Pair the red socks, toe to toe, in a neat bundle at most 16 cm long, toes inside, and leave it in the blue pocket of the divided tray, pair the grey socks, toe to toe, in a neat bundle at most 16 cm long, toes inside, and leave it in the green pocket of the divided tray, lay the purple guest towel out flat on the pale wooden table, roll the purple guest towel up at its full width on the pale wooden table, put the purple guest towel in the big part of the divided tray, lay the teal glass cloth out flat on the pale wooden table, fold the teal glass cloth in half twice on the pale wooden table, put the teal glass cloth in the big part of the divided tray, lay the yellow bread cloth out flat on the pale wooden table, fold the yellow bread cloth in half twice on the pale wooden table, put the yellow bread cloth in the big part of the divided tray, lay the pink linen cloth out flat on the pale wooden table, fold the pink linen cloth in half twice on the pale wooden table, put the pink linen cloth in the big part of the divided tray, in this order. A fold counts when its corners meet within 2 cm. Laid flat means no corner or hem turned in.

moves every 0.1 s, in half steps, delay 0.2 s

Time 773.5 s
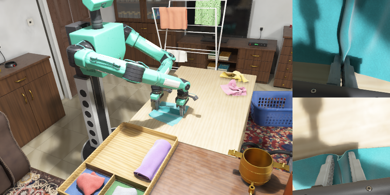C530 R542716561501600500452500413027e471616520 L502717583501600499451500413004e529662672

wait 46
R498504498500500500509
hold
hold
hold
R500504498500500500510
hold
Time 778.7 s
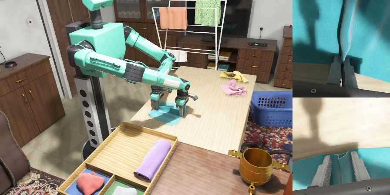C530 R541716561501600500451500413036e471616520 L502717583501600499451500413004e529662672

hold
hold
R498504498498498500506
R497504495
R496504493500500498507
R494504491
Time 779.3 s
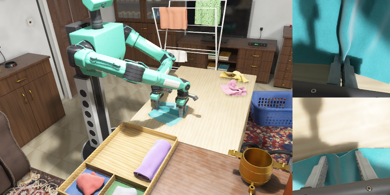C530 R541716561500600500452500412051e471616520 L502717583501600499451500413004e529662672

R494504491500500500506
R494504491
R496504491500500500505
R496504491
R496504491
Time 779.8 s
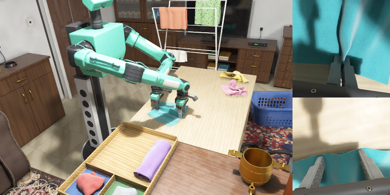C530 R541716559500600500452500412068e470616518 L502717583501600499451500413004e529662672

hold
hold
hold
R499502496 L497502503502500502515
R499498496498500498503 L497498503502500502527
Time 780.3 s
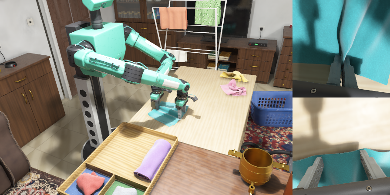C530 R540716558500600501452501412068e469616518 L502717583501600499451500413004e529662672

R499484496 L498488502502502500500
R498468498500504498503 L500474502500504500510
R496448499500508500500 L501448504500508500500
R493438497500510500503 L499432506500510500507
R495446495500514500500 L501440506500514500500
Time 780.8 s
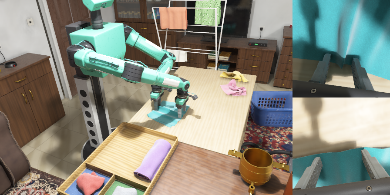C530 R540711558501600500449500414074e469612516 L502712584500600500449500414040e530660672

R494466491500520500500 L502464508500520500505
R492484491500528500500 L508482509502526500500
R490490490500532500505 L512492510502530500505
R486492491500534500500 L515496511500532500500
R483492489500536500500 L517498513500534500505
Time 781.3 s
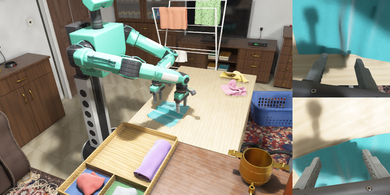C530 R539702556501600499433500426082e467606513 L504702586500600501433501426057e533654673

R481492488500536500500 L519498514500534500500
R481494486500536500505e492488490 L521498514500534500505
R480496484500536500500 L526498515500532500500
R479496486500534500503 L530498516500532500506
R477496487500534500500 L532500516500532500500
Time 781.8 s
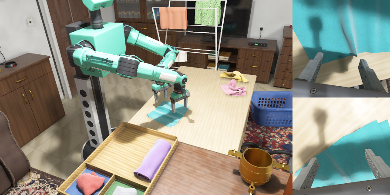C530 R534701552501600499413500451087e464603509 L510702589500600500414500449067e536650678

R475496487500536500500 L534500515500534500505
R471496488500536500500 L534500515500534500500
R469496488500534500505 L534498515500532500505
R468496486500536500500 L534496513500532500500e512476516
R469498488500536500500 L534494513500534500505
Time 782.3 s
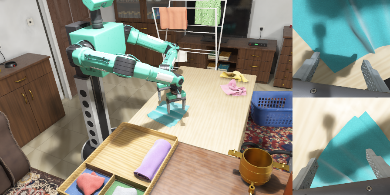C530 R528700549501600499402500481095e460600505 L519702593500600500403500477083e538645683

R471498490500534500500e487490488 L535494511500534498500
R471496490500534500505 L533496511500532498505
R472498492500536502500 L528496508500532500500
R472498494500536502500 L524496505500532500505
R474500493500534500500 L521498502500532500500
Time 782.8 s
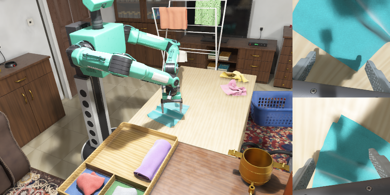C530 R520700546500600499401500513100e455597501 L528702596500600500400500507093e540640687

R472500496500534500505 L518500500500532500504
R473500500500536500500 L514498497500530500500
R474498503500536500500 L511498496500524498504
R473500508500536500500 L509500496500518498500
R473504510500534500503e500494500 L509504496500514500500
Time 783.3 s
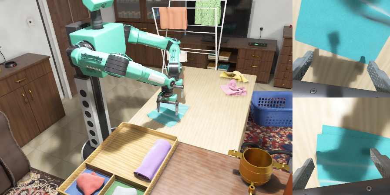C530 R514701546499600499410500544105e452595498 L533702595500600500406500533106e541638687

R477506509500528500500 L507506494500510500500
R483506508500520500500 L503504497500506500500
R489504504500510500500 L500502498
hold
R496498501 L498498500
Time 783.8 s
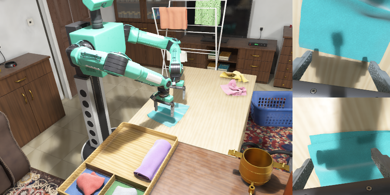C530 R509702548499600499422500562108e452594498 L535703594500600500409500541106e541638686

hold
R498500500 L498500500
R500508498 L506508499500502500500
R499520494500498500500 L513518495500504500500
R496532493500494500500e499538494 L519530492500506500500
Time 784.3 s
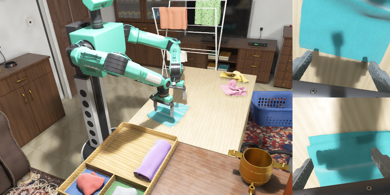C530 R509703547499600499422500562108e452595498 L535704594500600500409500541106e541638686

R498538490500494498500e491552488 L518536490498508500500
R498538492500496498500e494548491 L511534494
R499532496500496498500 L504528499500504498500
R500524500 L498522502500504498500
R496522501 L497522505500502500500
